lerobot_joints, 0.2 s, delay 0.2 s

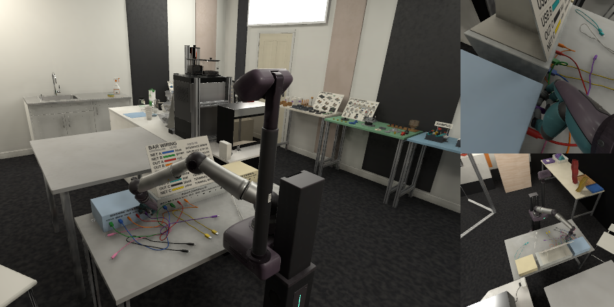R joints -30 70 9 49 140 -67 -30, 672 288 39, 33 24 -91, -1 -97 -26, 0, tips 16 36 106, 18 57 109, 6 45 62, -10 43 55, -22 42 51. Torso joints 705. Base. Camera -656 796 901, 73 -59 -34, -62 -78 4
{"j1.pos": -29.6, "j2.pos": 69.7, "j3.pos": 9.0, "j4.pos": 49.4, "j5.pos": 140.1, "j6.pos": -66.8, "j7.pos": -30.1, "grip.pos": 0, "thumb_x.pos": 15.7, "thumb_y.pos": 36.4, "thumb_z.pos": 106.3, "index_x.pos": 18.2, "index_y.pos": 57.4, "index_z.pos": 109.2, "middle_x.pos": 6.0, "middle_y.pos": 45.1, "middle_z.pos": 61.9, "ring_x.pos": -10.0, "ring_y.pos": 43.2, "ring_z.pos": 55.4, "little_x.pos": -22.0, "little_y.pos": 41.9, "little_z.pos": 50.6, "t1.pos": 704.8, "forward.pos": 0.0, "left.pos": 0.0, "turn_left.pos": 0.0}

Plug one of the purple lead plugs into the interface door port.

{"j1.pos": -30.0, "j2.pos": 65.2, "j3.pos": 9.0, "j4.pos": 55.7, "j5.pos": 139.6, "j6.pos": -65.6, "j7.pos": -27.4, "grip.pos": 0, "thumb_x.pos": 15.7, "thumb_y.pos": 35.4, "thumb_z.pos": 106.0, "index_x.pos": 18.2, "index_y.pos": 57.8, "index_z.pos": 109.3, "middle_x.pos": 6.0, "middle_y.pos": 45.0, "middle_z.pos": 61.5, "ring_x.pos": -10.1, "ring_y.pos": 43.4, "ring_z.pos": 54.6, "little_x.pos": -21.5, "little_y.pos": 42.0, "little_z.pos": 50.8, "t1.pos": 705.0, "forward.pos": 0.2, "left.pos": 0.1, "turn_left.pos": 0.0}
